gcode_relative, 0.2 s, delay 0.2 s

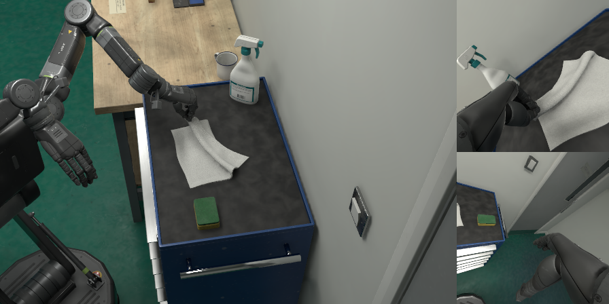R 364 58 316, 0 0 -100, 100 0 0, 96, tips 15 -12 123, 21 106 124, 4 106 125, -13 107 122, -28 104 102. L 331 546 76, 8 10 -99, -65 -75 -13, 0, tips 13 -45 123, 21 -48 125, 2 -49 127, -13 -47 121, -28 -49 109. Camera 1183 -471 1377, -38 55 -74, 82 57 1

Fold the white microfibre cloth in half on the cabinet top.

T2 G91 G1 X0.5 Y0.9 Z-1.0
